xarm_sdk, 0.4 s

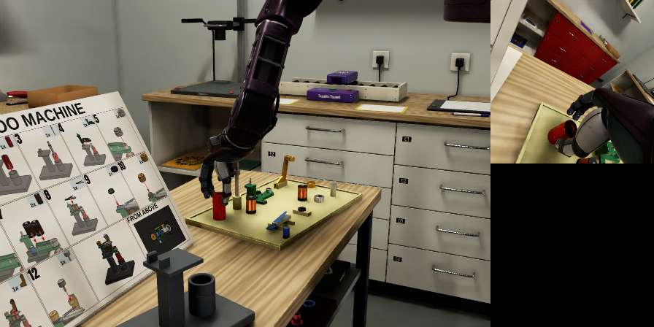R 424 -331 54, 0 0 -100, 54 -84 0, 39, tips 13 14 104, 20 65 105, 5 65 105, -8 34 55, -18 33 49. Base. Camera 435 683 402, -6 -96 -27, -100 7 0
arm.set_servo_cartesian([424.1, -330.9, 54.1, 180.0, -0.2, 32.9])
arm.set_gripper_position(407)
arm.move_thumb(12.7, 13.8, 104.3)
arm.move_index(19.7, 65.0, 105.3)
arm.move_middle(5.1, 64.9, 105.0)
arm.move_ring(-8.4, 33.5, 54.9)
arm.move_little(-17.6, 33.0, 49.5)
base.move(0.0, 0.0, 0.0)

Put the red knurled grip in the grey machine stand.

arm.set_servo_cartesian([423.8, -331.0, 54.3, 180.0, -0.2, 32.9])
arm.set_gripper_position(292)
arm.move_thumb(12.7, 19.1, 104.0)
arm.move_index(19.7, 58.8, 105.2)
arm.move_middle(5.1, 58.9, 105.4)
arm.move_ring(-8.5, 33.6, 54.9)
arm.move_little(-17.9, 33.0, 50.4)
base.move(-0.1, 0.0, 0.0)
